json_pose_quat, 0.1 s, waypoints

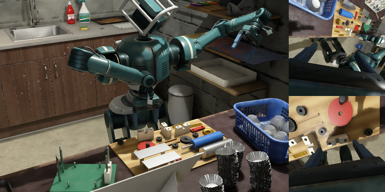R 299 -119 99, 0 0 -100, -4 -100 0, 89. L 264 420 346, 10 -61 -79, -2 -79 61, 110. Base. Camera 1522 -715 851, -82 39 -42, 43 90 0
{"right": {"position": [0.299, -0.119, 0.099], "rotation": [0.001, -1.000, 0.022, -0.001], "gripper": 0.089}, "left": {"position": [0.264, 0.420, 0.346], "rotation": [0.323, 0.945, 0.006, 0.050], "gripper": 0.110}, "base": [0.000, 0.000, 0.000]}

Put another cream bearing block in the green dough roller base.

{"right": {"position": [0.297, -0.120, 0.057], "rotation": [0.001, -1.000, 0.017, -0.002]}, "left": {"position": [0.265, 0.420, 0.346], "rotation": [0.322, 0.946, 0.002, 0.048]}, "base": [0.000, 0.000, -0.001]}
